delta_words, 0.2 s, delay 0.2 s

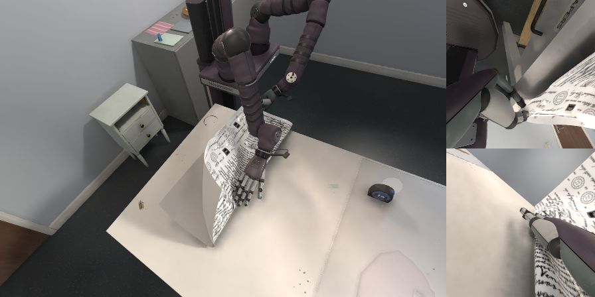R 21 891 400, -17 95 -27, -49 -32 -81, 33, tips 62 118 83, 27 160 110, 4 172 116, -18 162 110, -41 136 96. L 31 818 815, -92 -12 -38, 18 -98 -12, 0, tips 12 -34 140, 16 -42 141, 7 -38 65, -9 -36 58, -23 -35 52. Camera 1754, -11 81 57, 99 13 0

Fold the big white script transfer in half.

R left 1 near 3 tipaway 0 close 3t499500500i500499501m501496504r500499501l500500500 L right 0t503489497i501508496m500500500r500500500l500500501
